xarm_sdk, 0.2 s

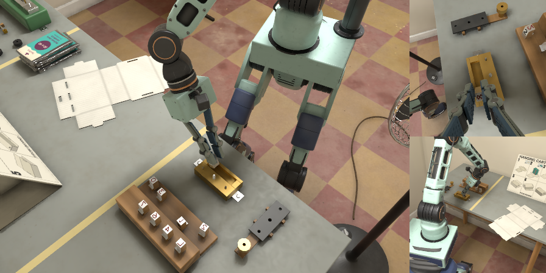R 484 -38 870, 15 47 -87, 95 -31 0, 14. Base. Camera 918 164 1557, -54 -28 -79, -46 89 0
arm.set_servo_cartesian([484.2, -37.6, 870.2, -179.8, -29.3, 72.0])
arm.set_gripper_position(85)
base.move(0.0, 0.0, 0.0)

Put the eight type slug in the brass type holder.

arm.set_servo_cartesian([485.5, -35.0, 871.7, -179.9, -25.3, 72.1])
arm.set_gripper_position(0)
base.move(0.2, 0.0, 0.0)
